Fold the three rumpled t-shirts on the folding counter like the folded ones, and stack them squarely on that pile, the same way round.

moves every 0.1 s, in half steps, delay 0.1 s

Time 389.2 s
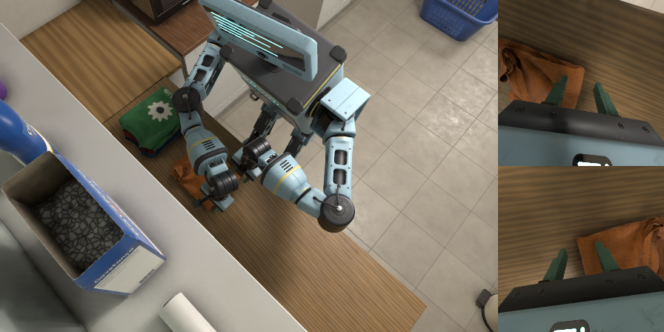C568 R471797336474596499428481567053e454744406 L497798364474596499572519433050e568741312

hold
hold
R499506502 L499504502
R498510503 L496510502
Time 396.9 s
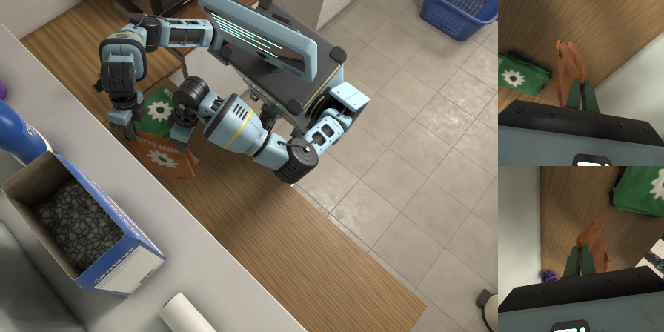C568 R419723366490597477528525593006e422705447 L455723355475595483473476407007e534702337

L493498489497510501500
R500498500500504500500 L498498496
L500500500
hold
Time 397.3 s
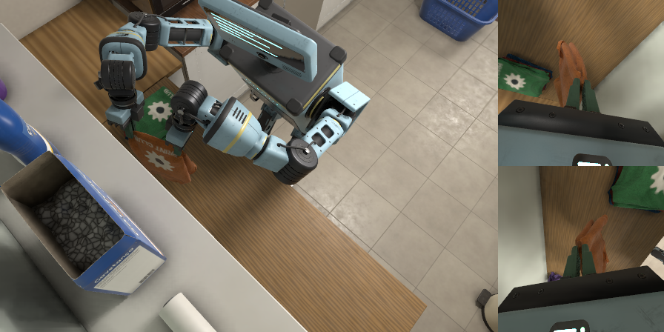C568 R418723367489597477533526591006e422705448 L454723353473595483467475409007e534703337

hold
hold
hold
hold
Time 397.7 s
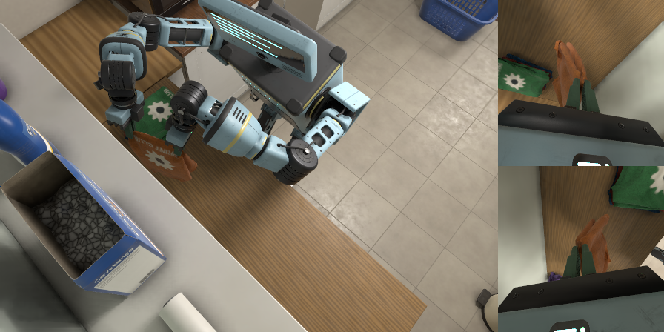C568 R418723366489597477533526591006e422705448 L454723353473595483467475409007e534703337

hold
hold
hold
hold
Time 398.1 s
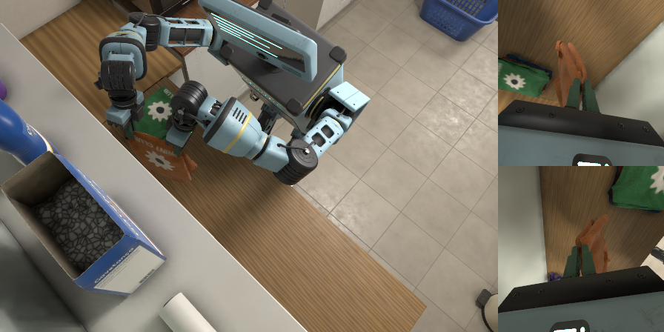C568 R418723366489597477533526591006e422705448 L454723353473595483467475409007e534703337

hold
hold
hold
hold
hold
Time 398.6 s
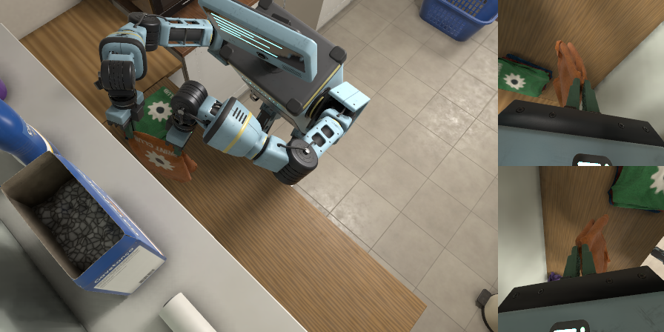C568 R418723366489597477533526591006e422705448 L454723353473595483467475409007e534703337

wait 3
B500499499
B496496491
B490492476
B482487459
B476483446
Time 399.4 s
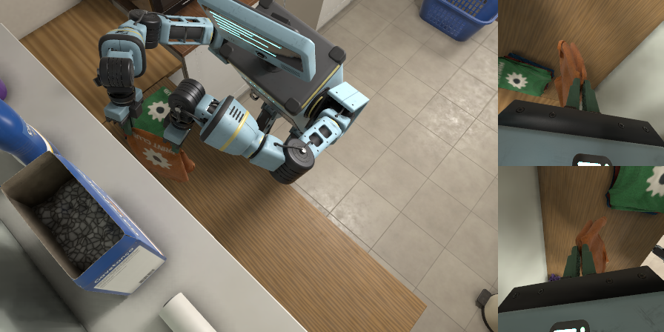C568 R416723372488597478536525590006e422705454 L451723357473595484464475410007e530703339

B472480437
B471479433
B472479434
B474481439
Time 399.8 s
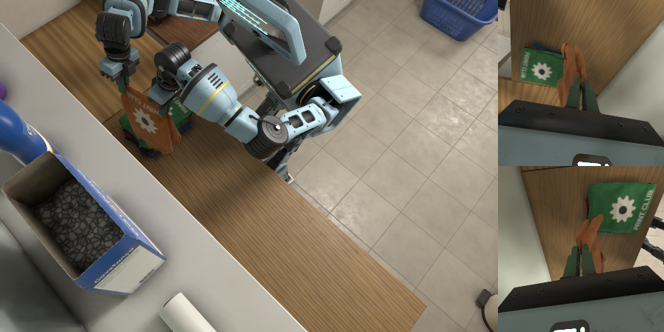C568 R406722411484597480552526582006e427705489 L439723390471595489448475418007e513703357

B478484449
B484488463
B491493479
hold
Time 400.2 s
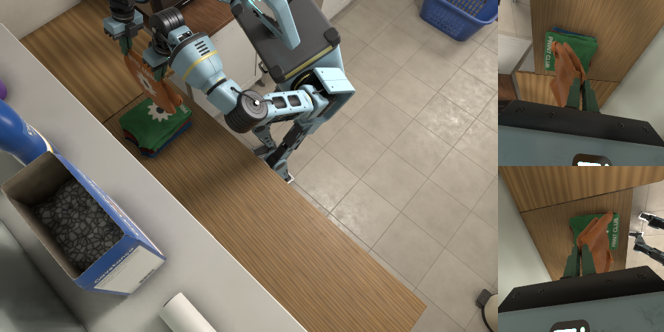C568 R404722445481596482564526573006e437705519 L433723420469595493436474427007e501703375

hold
hold
hold
hold
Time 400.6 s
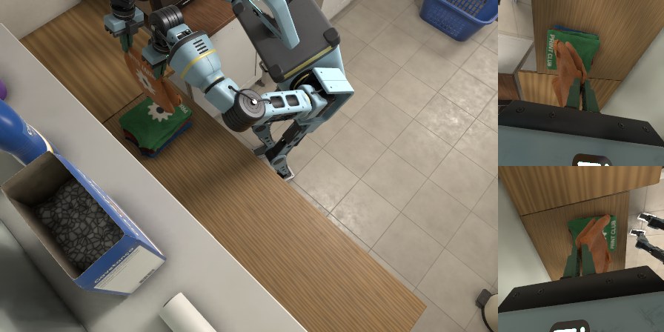C568 R404723446481597483564526572006e438705520 L432723420469595494436475428007e501703376

hold
hold
hold
hold
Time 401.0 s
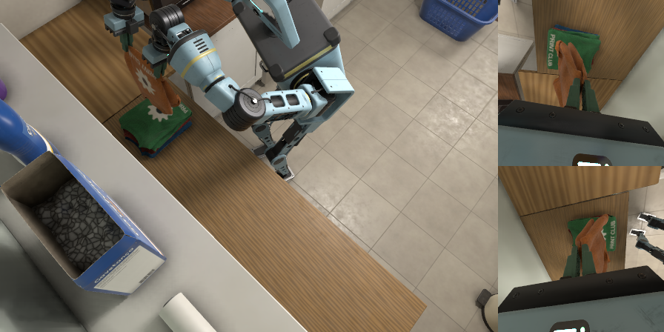C568 R404723446481597483564526572006e438705521 L432723421469595494436474428007e501703376

hold
hold
hold
hold
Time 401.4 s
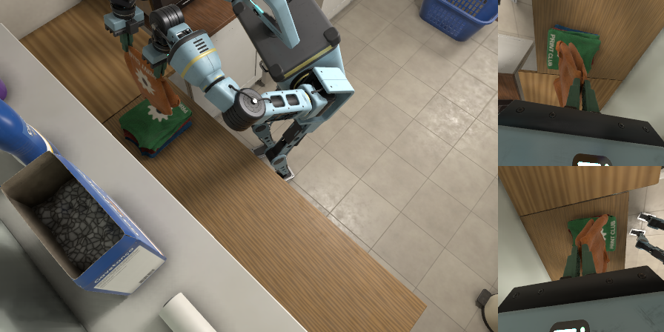C568 R404723446481597483564526572006e438705521 L432723421469595494436474428007e501703376

hold
hold
hold
hold
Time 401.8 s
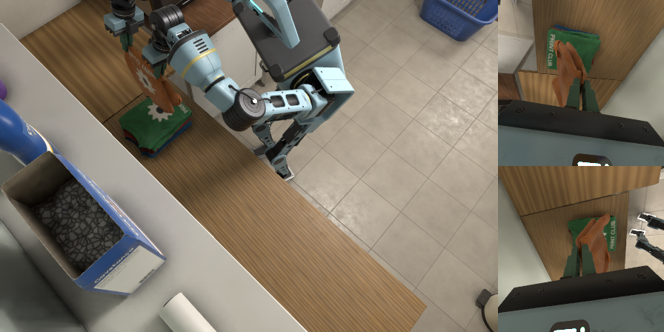C568 R404723446481597483564526572006e438705521 L432723421469595494436474428007e501703376

hold
hold
hold
hold
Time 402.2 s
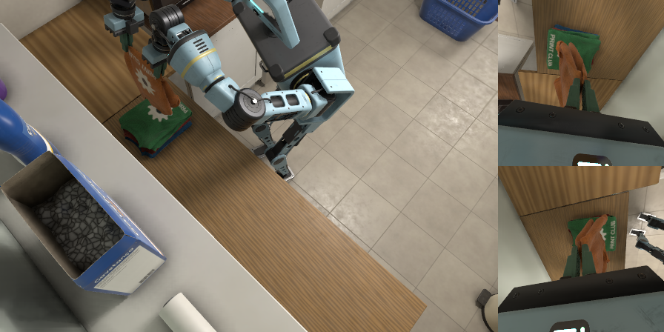C568 R404723446481597483564526572006e438705521 L432723421469595494436474428007e501703376

R491500488499500502500 L491500488499500502500
R479500473495500504500 L479500473495500504500
R468502457493500507500 L468502457491500506500
R463504446490500508500 L462502448490500508500
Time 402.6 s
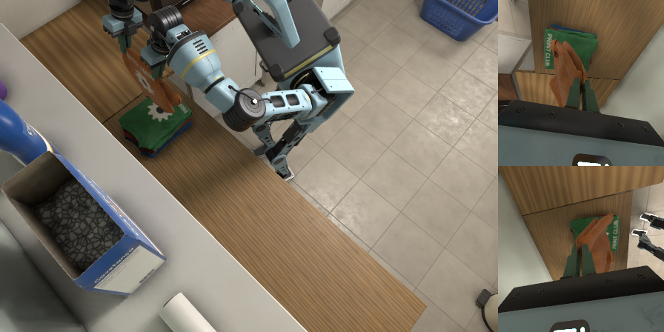C568 R402723444479596481564528572006e438705518 L430723418468594493436473428007e501703376

R459504444490500508500 L461502445492500509500
R460504447489500510500 L463502446491500511500
R462504448489500510500 L463504449489500510500
R462506451489500510500 L464506452489500510500
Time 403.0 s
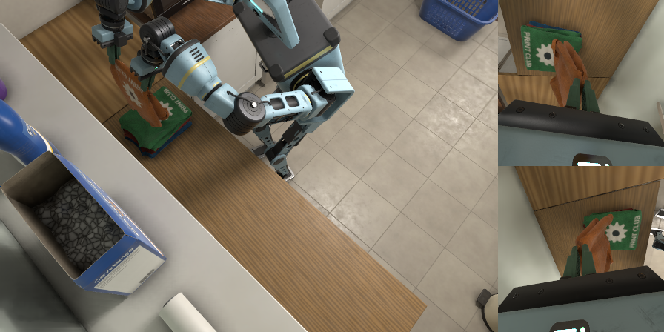C568 R394723432474593475562536570006e439706508 L422723406462591486438464430006e501705373

R462508451491500511500 L463508453489500510500e503502492
R465510455491500511500 L465510455489500510500
R468510457488500511500 L466510456489500510500
R467514458489502510500 L467514458489500510500
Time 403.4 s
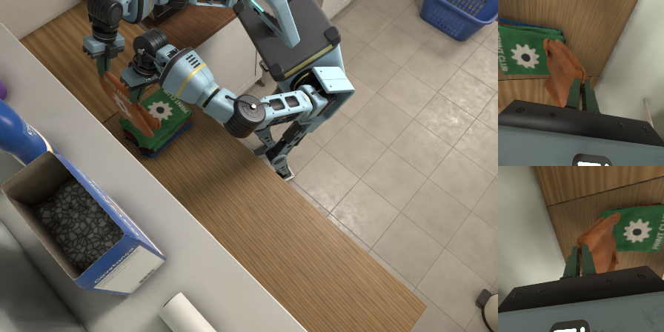C568 R386725421468589468559545567006e442708498 L415725396456587479441454433006e501706372

R466514460489500510500 L466514460489500510500
R469520459489500510500 L469520462489500510500
R468532461489500510500 L468534464490500508500
R467542466491500511500 L468544468490500508500
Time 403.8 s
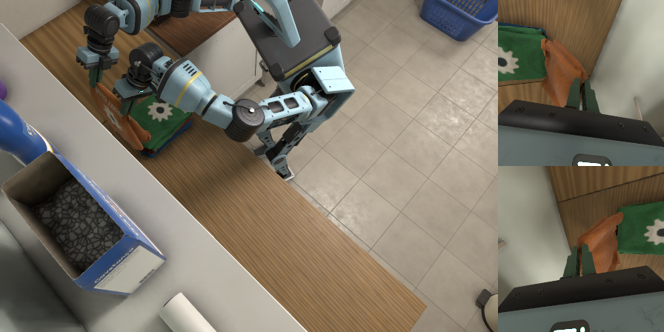C568 R380729413462584461556554563006e444712490 L408728387451582472444446437006e500709370

R477548476492500509500 L478548479492500509500
R489546491491500506500 L493548493493500507500e505518480
R507542511 L510544511
R525540527e463512578 L524540526
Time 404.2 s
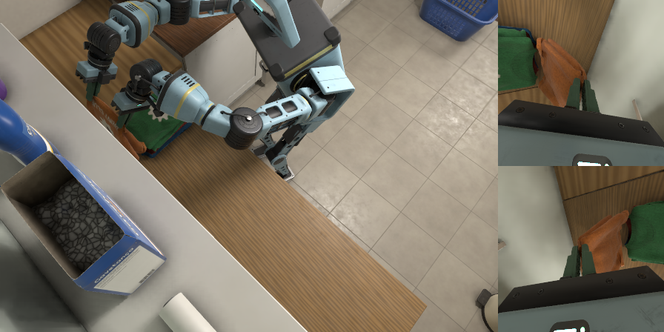C568 R375739407457579456552561560006e441718491 L403739382446578468448439440006e500714367

R535536538 L533532537499500502500
R537524542499500502500 L537522539
R539522543497500501500 L538524540497500501500
R537520542497500501500e486502571 L538520540496500502500
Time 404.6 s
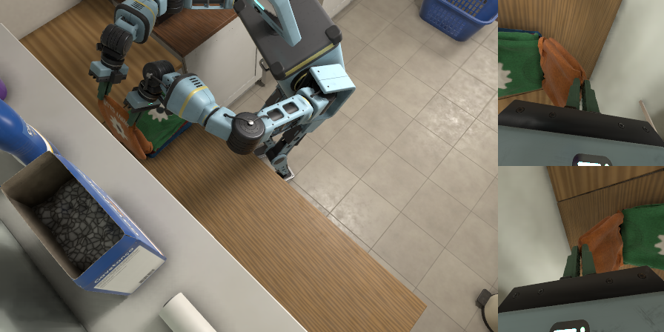C568 R381746415456578455551562559006e434721508 L409746390445577467448438441006e502716364

R536522541497500501500 L538520540496500502500e504498498
R537522539496500502500 L537522539496500502500
R537520539495500504500 L534520540496500502500
R533522537497500505500e498502556 L532524539496500502500
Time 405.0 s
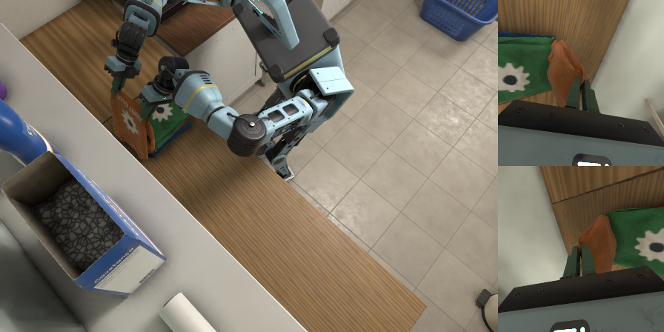C568 R389751424455576453551565557006e431723523 L418751398444575465450435443006e503716363

R532530536498500503500 L533530537496500502500
R533530534496500502500 L533530534495500504500
R533530534496500502500 L532530536e492500509
R532534536496500502500 L532536536496500502500
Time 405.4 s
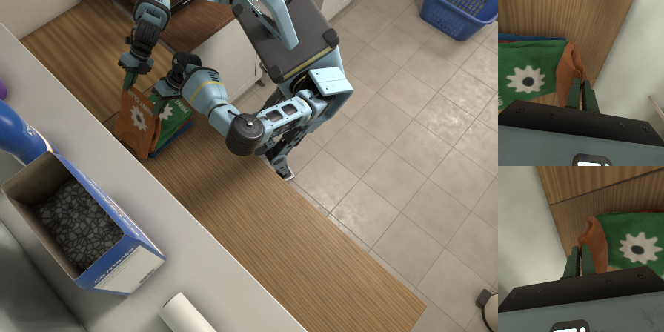C568 R396756432453573451549568555006e430725535 L425756407442572462452432445006e501717364

R530534535496500502500 L532536536
R528546534497500501500 L531544533496500502500
R528534531495500504500 L528536531495500504500
R530538531 L529538530495500504500
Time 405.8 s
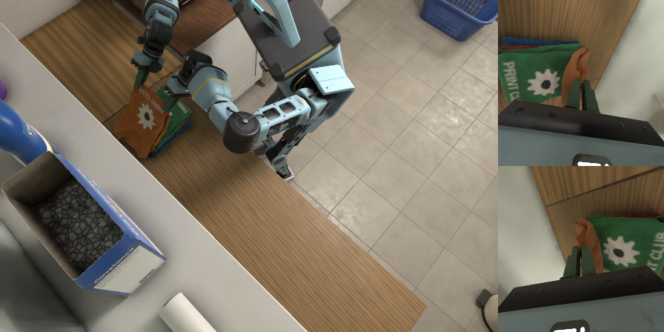C568 R403764439451571449547570553006e431728544 L431764414440570461453430447006e498719367

R529540530498500503500 L529540530496500502500
R524544529497500505500 L527542529496500502500e482514522
R524544526495500504500 L525544527496500502500
R524546526496500502500 L525546527495500504500
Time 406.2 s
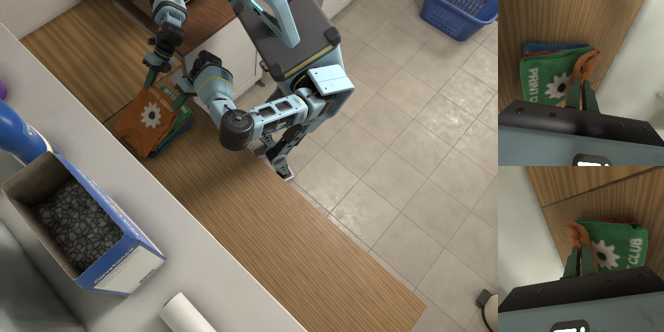C568 R409773446449568448545573551006e432734552 L437773421439567459455427449006e494722371

R522544525495500504500 L522546525497500505500
R521550523495498504500 L521550523496500502500
R516540517 L516540517496500502500
R510530511499500502500 L510528511
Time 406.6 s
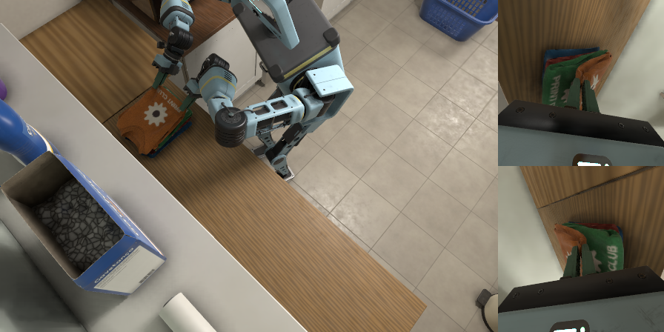C568 R414783451448565445543576549006e433741558 L442783426437564457457424451006e490728377

R506514506 L504514505
hold
R500500500
hold
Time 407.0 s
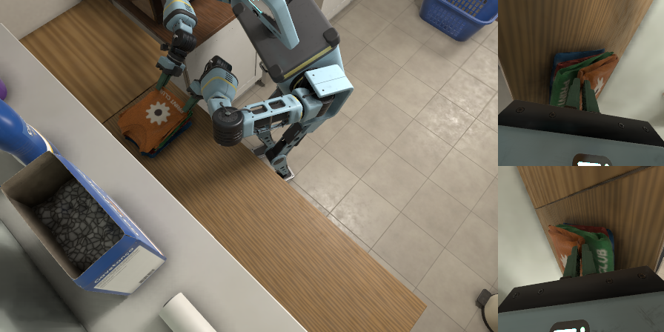C568 R415787453447565445542576549006e434744559 L443787428436564456457424451006e489730379

hold
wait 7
R503500502 L504500505e500484507
R506500506 L506500506e499476513
R507500507e503496507 L507500507
